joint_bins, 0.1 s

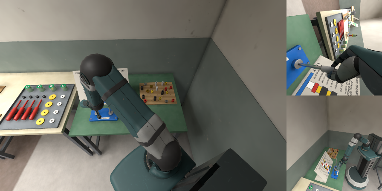R joints -14 47 113 -33 -54, 640 125 896, 52 -37 -77, 58 81 0, 4, tips 15 34 124, 16 63 125, 7 44 66. Torso joints 700. Base. Head -36 52. Camera 1 129 1645, 50 -36 -78, -58 -81 0

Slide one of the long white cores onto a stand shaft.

128 139 123 122 128 0 128 128 128 128 128 128 128 128 128 128 128 128 128 128 128
